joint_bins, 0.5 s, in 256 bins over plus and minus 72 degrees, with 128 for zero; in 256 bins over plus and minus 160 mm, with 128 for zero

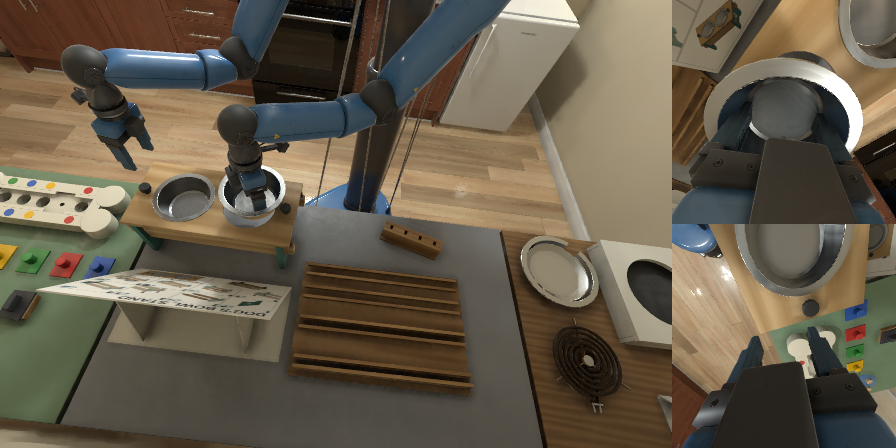R joints 24 31 81 2 -109 -126, 576 -430 229, 6 0 -100, 97 22 6, 64. L joints -37 36 68 0 -103 -1, 535 -122 204, 2 -1 -100, -61 -79 0, 85. Torso joints 845. Base. Camera 867 209 833, -49 -16 -86, -44 90 8

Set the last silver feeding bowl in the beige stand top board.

128 128 128 128 128 128 174 126 134 110 128 137 128 254 128 128 128 128
